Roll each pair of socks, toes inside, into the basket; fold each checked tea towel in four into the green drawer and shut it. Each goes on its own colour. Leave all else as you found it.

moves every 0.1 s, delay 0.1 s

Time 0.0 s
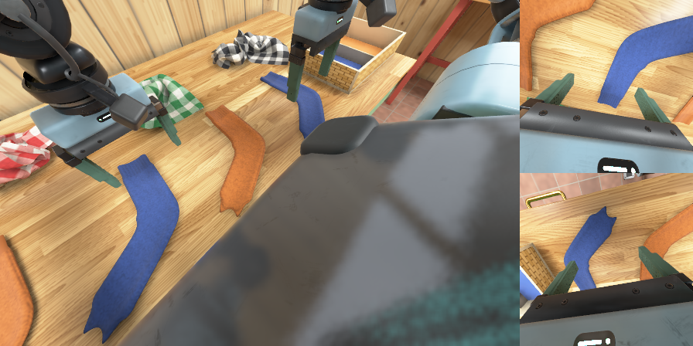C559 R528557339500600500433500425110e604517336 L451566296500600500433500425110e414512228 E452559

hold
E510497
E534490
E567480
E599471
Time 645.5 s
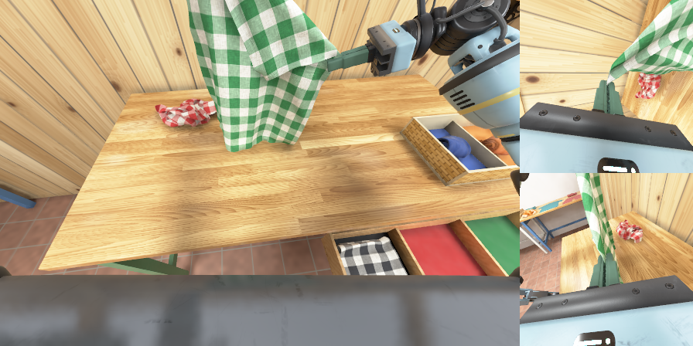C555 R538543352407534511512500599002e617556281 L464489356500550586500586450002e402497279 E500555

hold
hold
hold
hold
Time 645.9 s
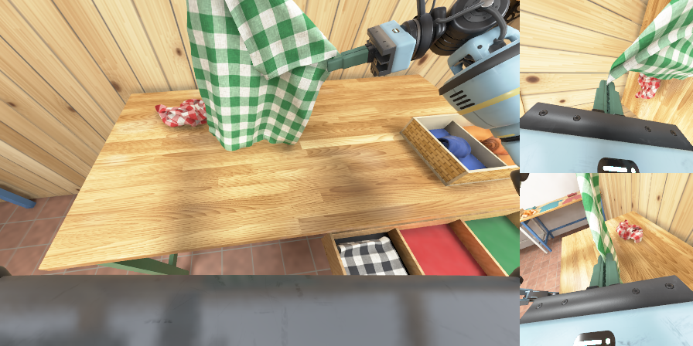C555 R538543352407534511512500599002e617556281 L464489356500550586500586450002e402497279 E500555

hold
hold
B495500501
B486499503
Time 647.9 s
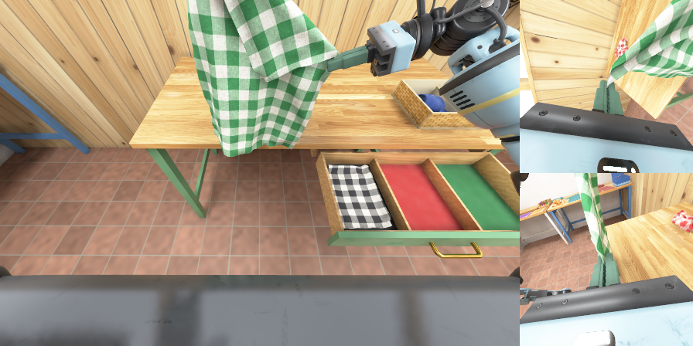C554 R538543352407534511512500599002e617556282 L464489355500550587500587450002e401497280 E500555

hold
hold
hold
hold
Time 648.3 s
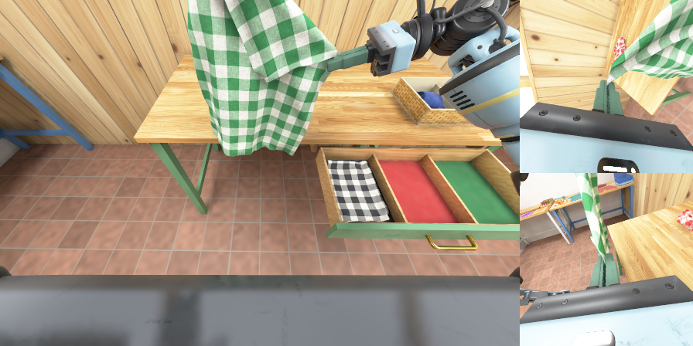C555 R538543352407534511512500599002e617556281 L464489355500550587500587450002e401497280 E500555

hold
hold
hold
hold
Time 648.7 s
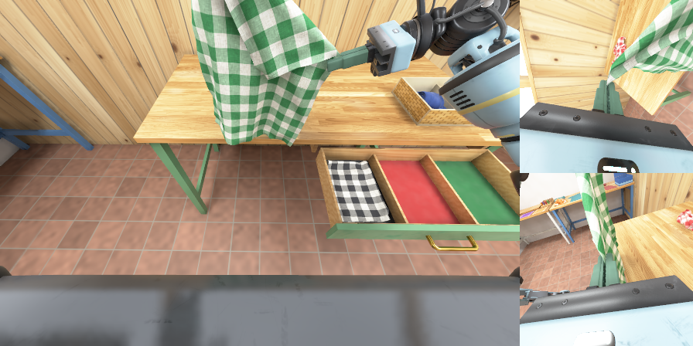C555 R538543352407534511512500599002e617556281 L464489356500550587500587450002e402497280 E500555

hold
hold
hold
R500502500 L500502500499500500500
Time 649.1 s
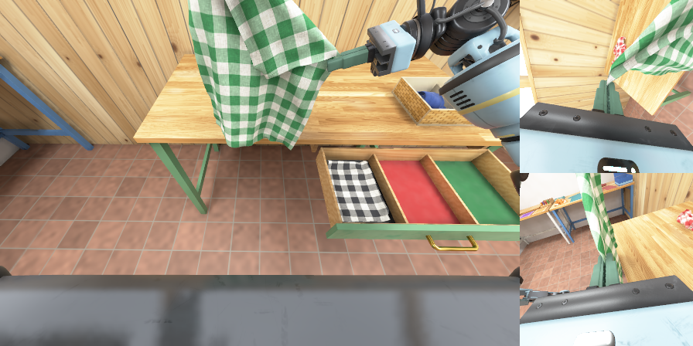C555 R538543352407534511512500599002e617556281 L464489356500550587500587450002e402497279 E500555

R500514502500500498500 L500515500495500500500
R500528503500500496500 L500529500490500500500
R500535503499500496500 L500535500487500500500
R500535503499500496500 L500534499487500500500
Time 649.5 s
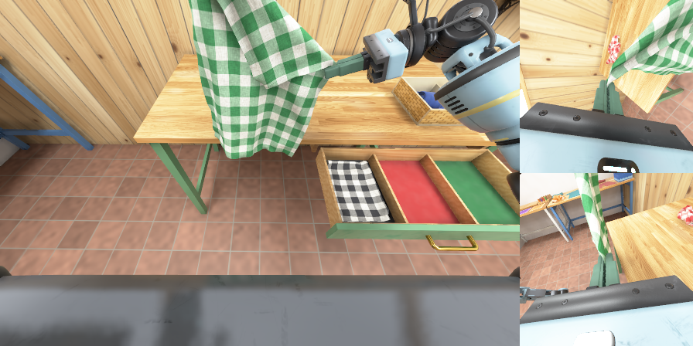C555 R538549353408537511512500599002e617557281 L464496355500557582499582443002e401499281 E500555

R500534502500500495500 L500534497487500500500
R500534501499500495500 L499534497487499500500
R500533501499500495500 L499533496487499500500
R499533502499500495500 L501533496487500499500
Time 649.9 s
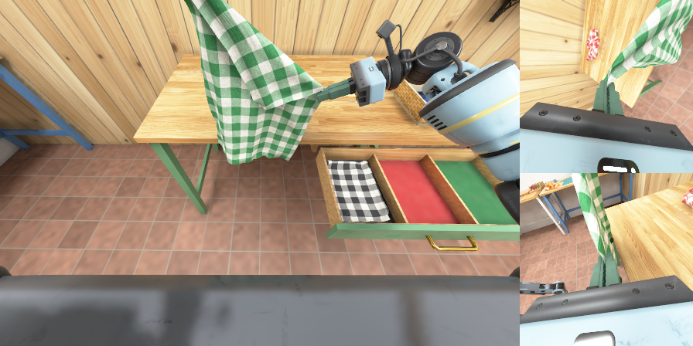C555 R538564353410543511512500599002e617562280 L464511355500571570500570429002e402504284 E500555

R499532502500500495500 L502533497487500499500
R500531502500500496500 L502531498488500500500
R500519501 L501519498492500500500
R500506500500500499500 L501506499
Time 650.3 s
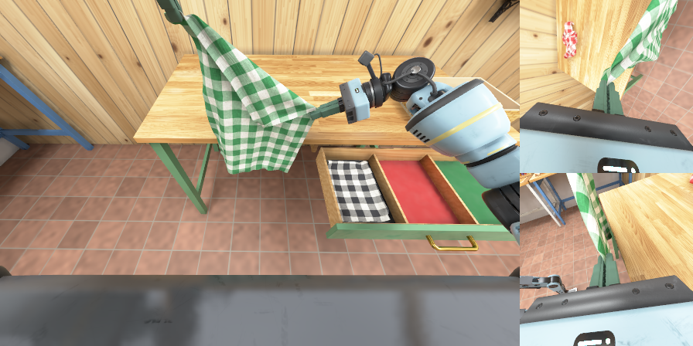C555 R538578354414549510512500599002e616566279 L465525353500583555500555417002e403508286 E500555

L500500499
hold
hold
hold
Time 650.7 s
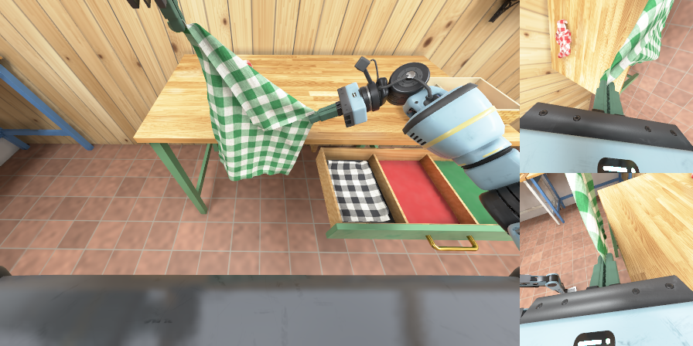C555 R538580354414550511512500599002e615566279 L465527353501585553500553415002e403509287 E500555

hold
hold
hold
hold
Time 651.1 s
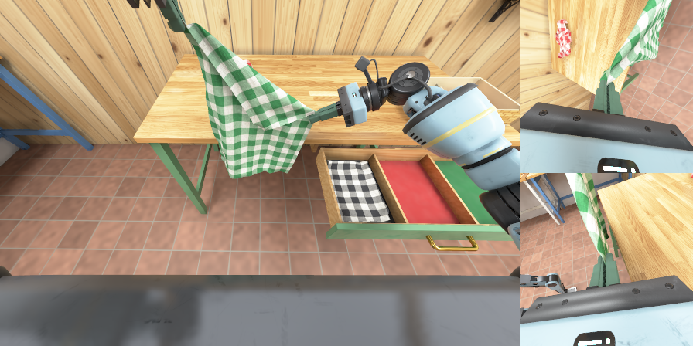C555 R538580354414550511512500599002e615566279 L465527353501585553500553415002e403509287 E500555

hold
hold
hold
hold
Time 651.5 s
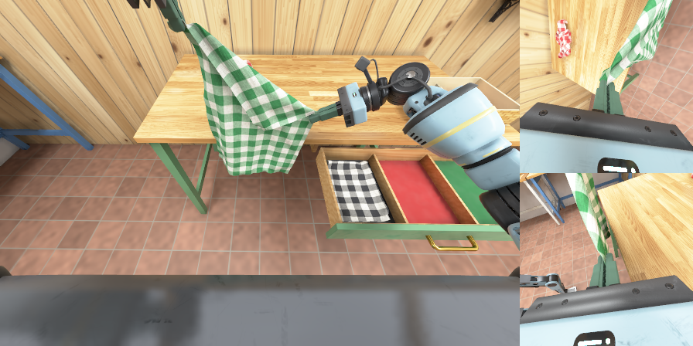C555 R538580354414550511512500599002e615566279 L465527353501585553500553415002e403509287 E500555

hold
hold
hold
hold
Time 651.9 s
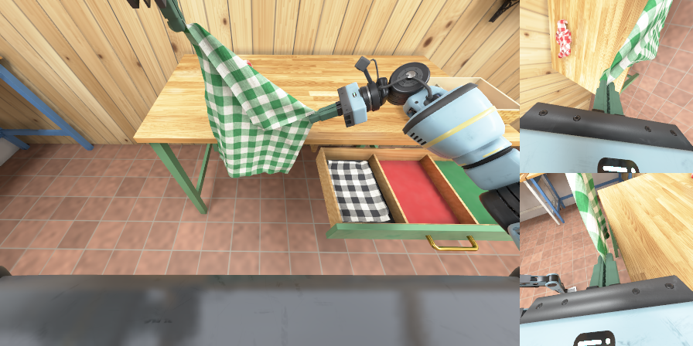C555 R538580354414550511512500599002e615566279 L465527353501585553500553415002e403509287 E500555

hold
hold
hold
hold
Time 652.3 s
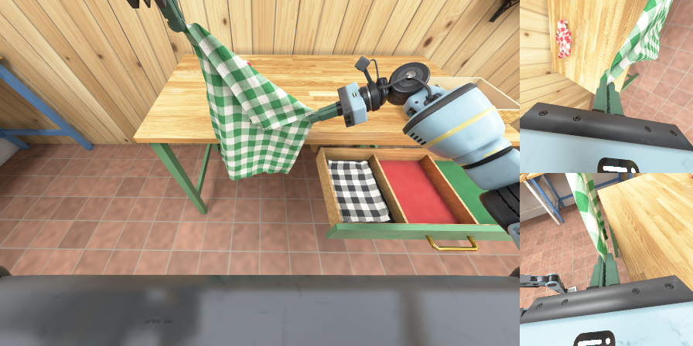C555 R538580354414550511512500599002e615566279 L465527353501585553500553415002e403509287 E500555

hold
hold
hold
hold
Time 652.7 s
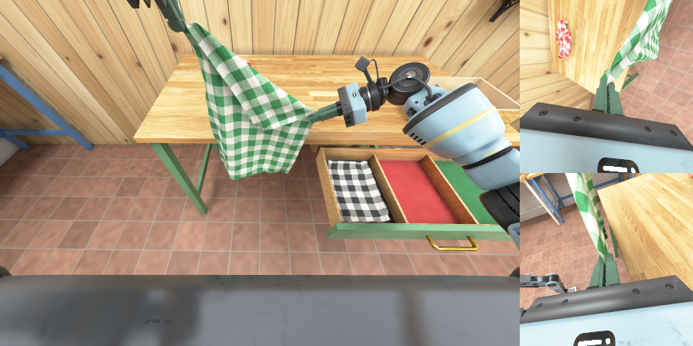C555 R538580354414550511512500599002e615566279 L465527353501585553500553415002e403509287 E500555

hold
hold
hold
hold
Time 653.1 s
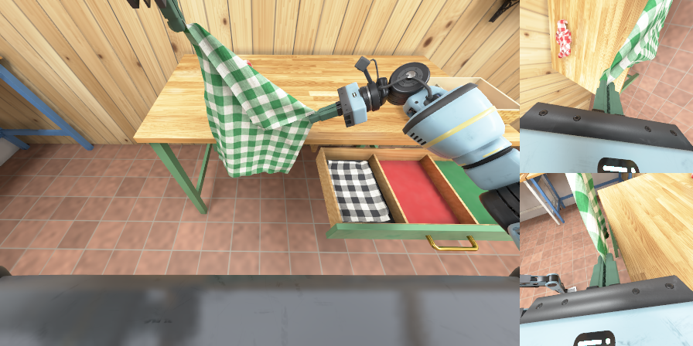C555 R538580354414550511512500599002e615566279 L465527353501585553500553415002e403509287 E500555

hold
hold
hold
hold
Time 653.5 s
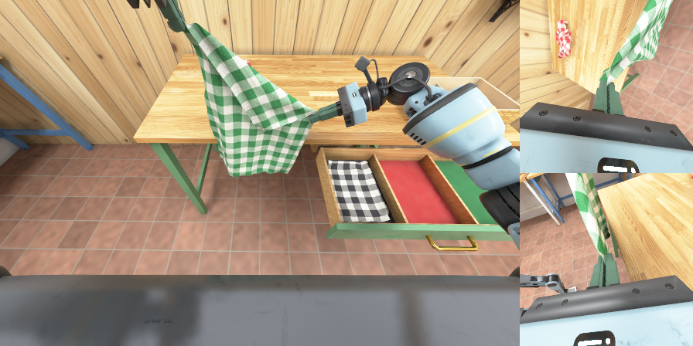C555 R538580354414550511512500599002e615566279 L465527353501585553500553415002e403509287 E500555

hold
hold
hold
hold
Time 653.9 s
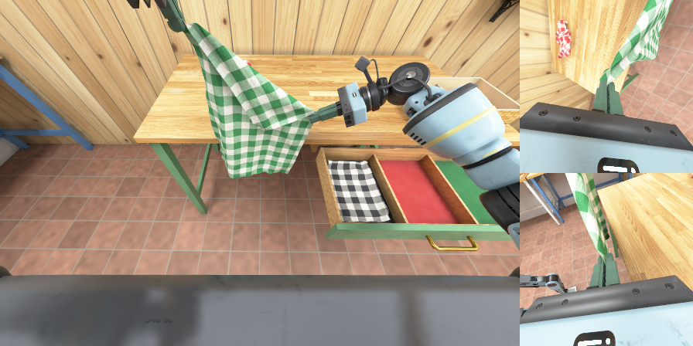C555 R538580354414550511512500599002e615566279 L465527353501585553500553415002e403509287 E500555

hold
hold
hold
hold
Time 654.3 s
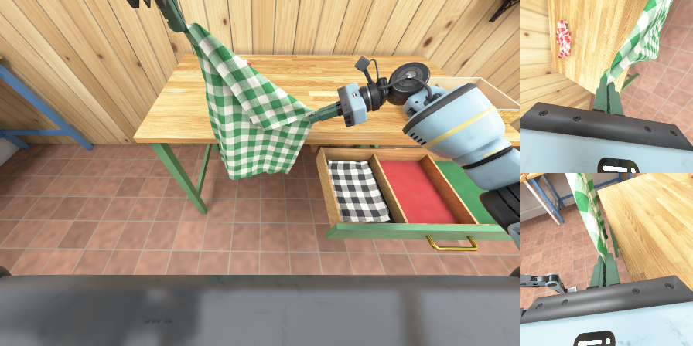C555 R538580354414550511512500599002e615566279 L465527353501585553500553415002e403509287 E500555

hold
hold
hold
hold
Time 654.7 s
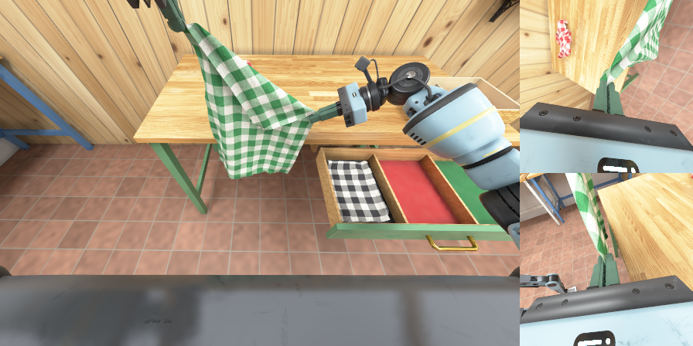C555 R538580354414550511512500599002e615566279 L465527353501585553500553415002e403509287 E500555

hold
hold
hold
hold
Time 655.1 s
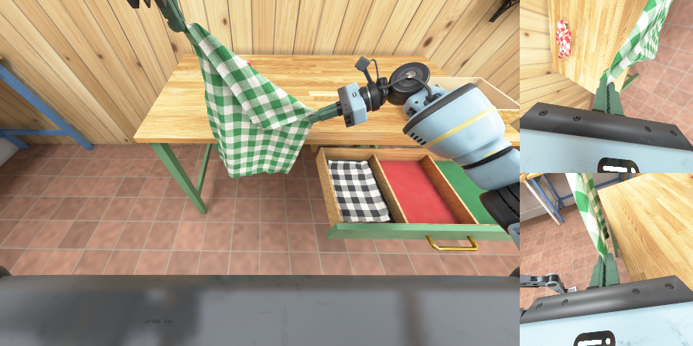C555 R538580354414550511512500599002e615566279 L465527353501585553500553415002e403509287 E500555

hold
hold
R506500504500501500500 L506500505500500501500
R512500509500503500500 L511500510501500501500
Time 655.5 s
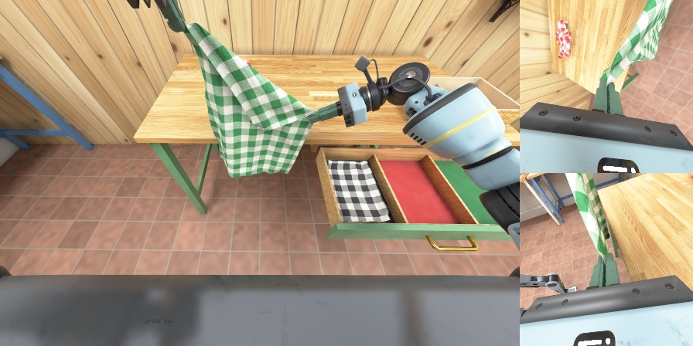C555 R538580354414550511512500599002e616566279 L465526353501585553500553415002e403509287 E500555

R516500512500504500500 L514501512502500501500
R515500512500504500500 L514501512502500500500
R512499512500505500500 L511500513502500500500
R510499513500506500500 L509499516503500500500
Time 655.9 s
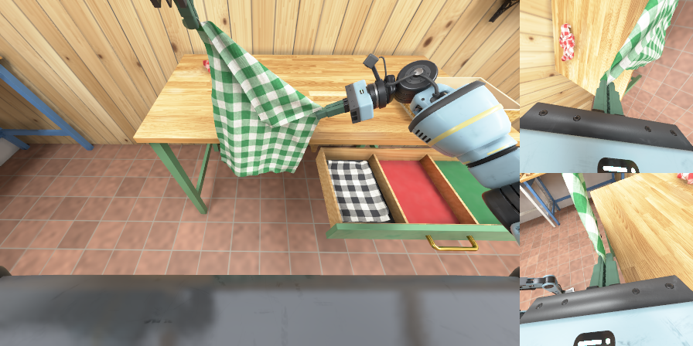C555 R544580359415550515518500598002e616565279 L471527358500583555500555417002e409509289 E500555

R510500516500507500500 L509499517504500500500e511497503
R509501517500507500500 L508500517504500500500
R508500517500507500500 L507499517503500500500
R507500516500506500500 L506500515503500500500
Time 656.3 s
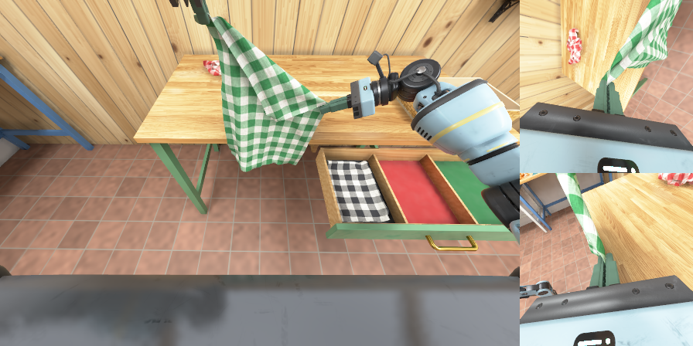C555 R548580366417550524527500596002e615565280 L474527366499580559499559420002e414508291 E500555

R504499510500504499500 L504500509
L501500503
R500500500500501500500
hold
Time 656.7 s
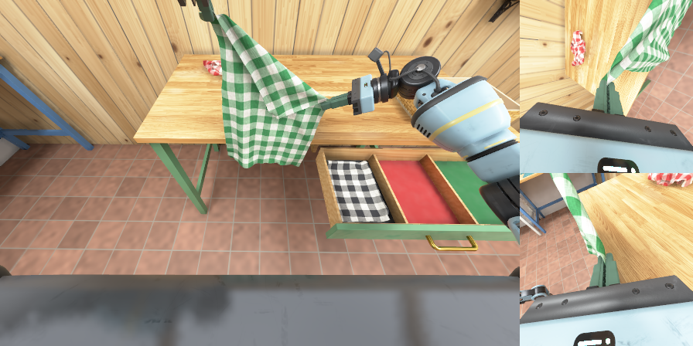C555 R550580370418550528532500595002e614564281 L476527369499579561499561421002e417508292 E500555

hold
hold
hold
hold
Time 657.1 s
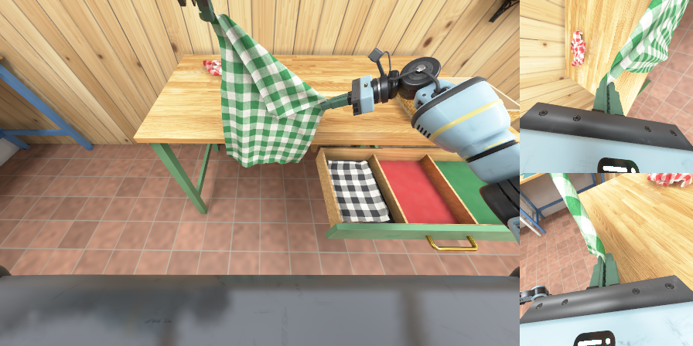C555 R550580370418550528532500595002e614564281 L476527369499579561499561421002e417508292 E500555

hold
hold
hold
hold
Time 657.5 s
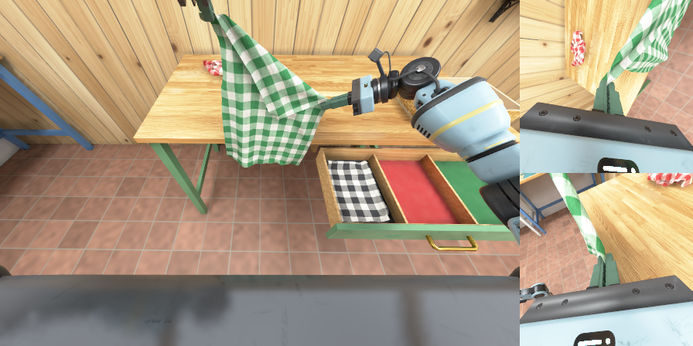C555 R550580370418550528532500595002e614564281 L476527369499579561499561421002e417508292 E500555

B503500500
B511500500
B522500500
B535500500
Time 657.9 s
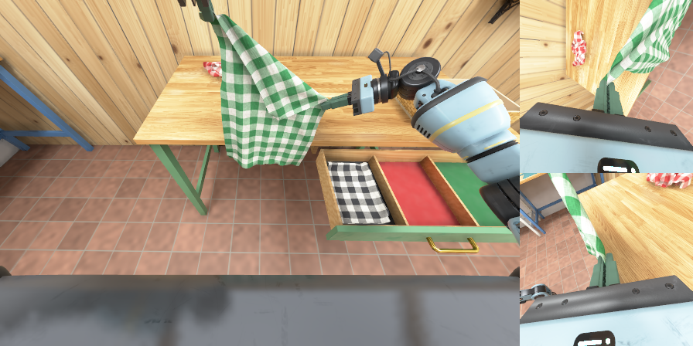C554 R550580370418550528532500595002e614564281 L476526369499579562499562421002e417509292 E500555

B546500501
B554501501
B560501501
B563501501
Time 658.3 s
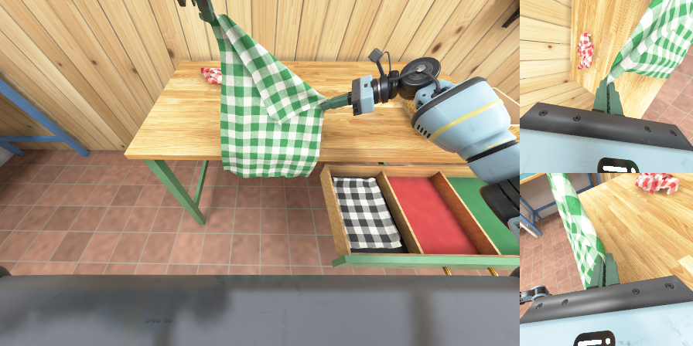C555 R550580370418550528532500595002e614564278 L476527369499579561499561421002e417509289 E500555

B563500501
B561500500
B557500500
B549500501
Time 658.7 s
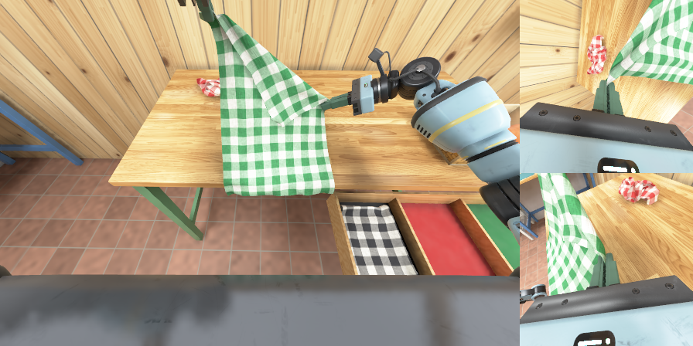C555 R550580370418550528532500595002e614564278 L476527369499579561499561421002e417508289 E500555

B540500501
B528501500
B516501500
hold
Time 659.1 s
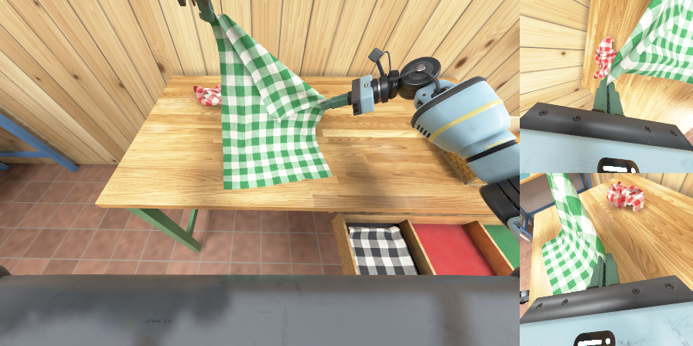C555 R550580369418550527532500595002e614564279 L476527369499579561499561421002e417508291 E500555

hold
hold
hold
hold
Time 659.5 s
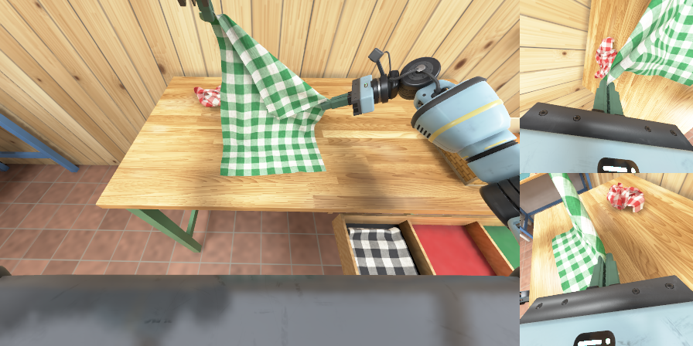C555 R550580370418550528532500595002e614564281 L476527369499579561499561421002e417509293 E500555

hold
hold
hold
hold
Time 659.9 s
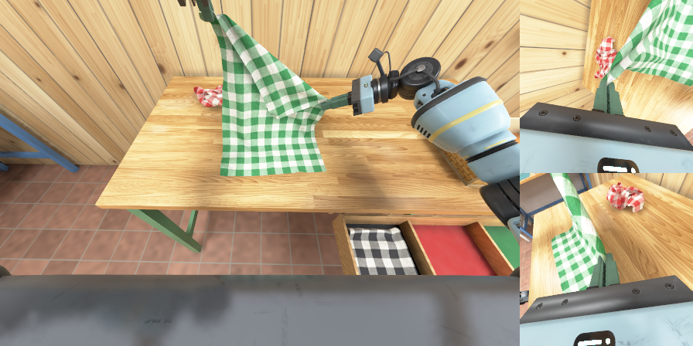C555 R550580370418550528532500595002e614564281 L476527369499579561499561421002e417509292 E500555

hold
hold
hold
hold
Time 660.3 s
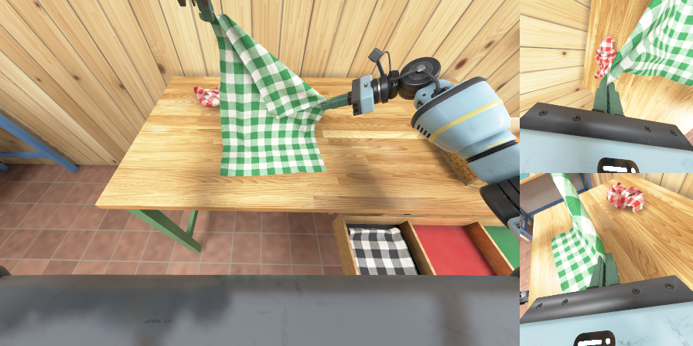C555 R550580370418550528532500595002e614564281 L476527369499579561499561421002e417508292 E500555

hold
hold
hold
hold
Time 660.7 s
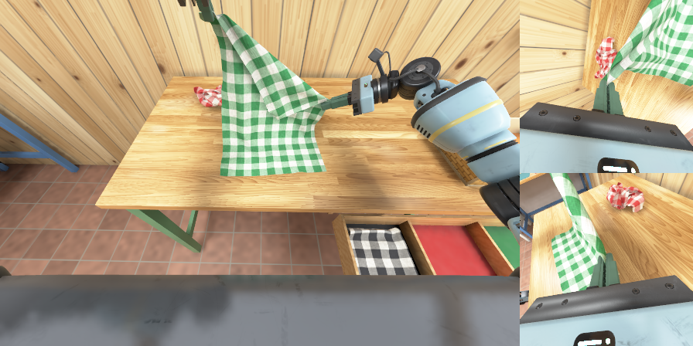C555 R550580370418550528532500595002e614564281 L476527369499579561499561421002e417508292 E500555

hold
hold
hold
hold
